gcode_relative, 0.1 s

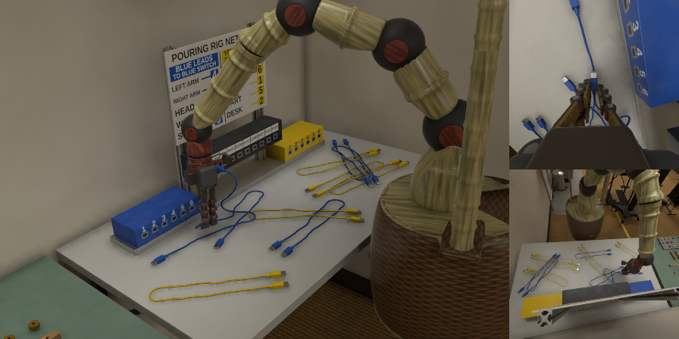R 659 88 58, 0 0 -100, 85 -53 0, 14. Base. Camera -66 1212 864, 40 -80 -44, -90 -42 -6

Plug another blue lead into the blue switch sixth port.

G91 G1 X1.3 Y-2.4 Z1.4 A0.0 B0.0 C-3.9 S7.7
